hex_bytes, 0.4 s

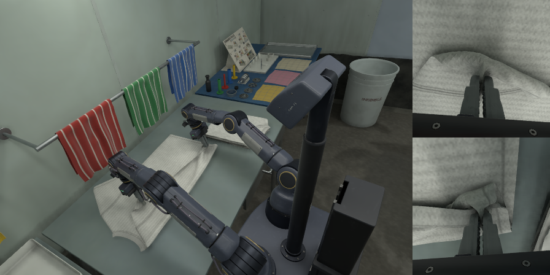R -101 914 1108, 30 94 -16, 48 0 88, 4. L -396 896 737, 18 98 -10, 49 0 87, 4. Base. Camera 1772, -7 61 79, 99 11 0

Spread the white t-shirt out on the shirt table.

7377F27BB8037FA801FD66817F870D800800800FFF800800800
